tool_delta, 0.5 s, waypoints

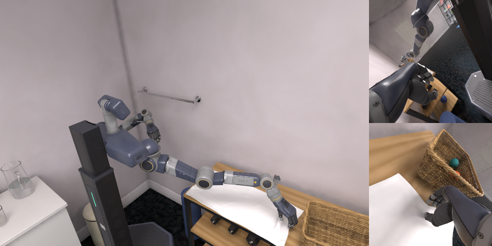R 429 966 823, -3 100 2, 80 3 -61, 25, tips 15 30 125, 22 70 127, 3 70 125, -13 73 123, -29 73 110. L -288 784 1383, 12 94 -31, -34 34 88, 26, tips 15 -26 124, 21 -67 125, 4 -67 126, -13 -67 122, -28 -70 109. Camera 999, -4 42 91, 100 8 0

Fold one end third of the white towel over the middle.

R500505517501500499522t500486500i499508499m501508500r500505499l501507499 L500500500500500500499t500500500i500500500m500500500r500500500l500500500
